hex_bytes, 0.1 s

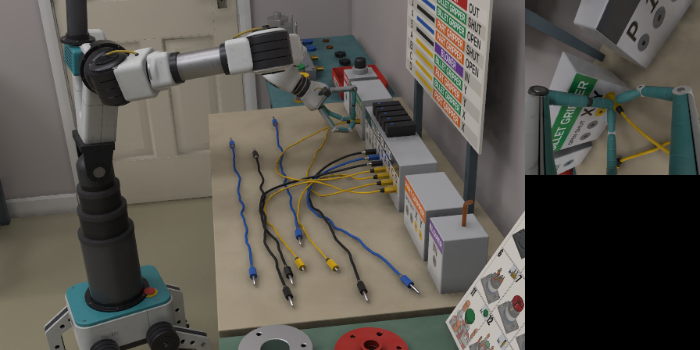R 233 837 1965, 79 61 6, -61 79 -5, 7, tips 0 -3 161, 12 5 166, -13 5 166. Base. Camera 877, -3 45 89, 100 6 0

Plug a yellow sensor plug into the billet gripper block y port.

800800800800800800F9C8007EB81180D80C80E7F380C80E800800800
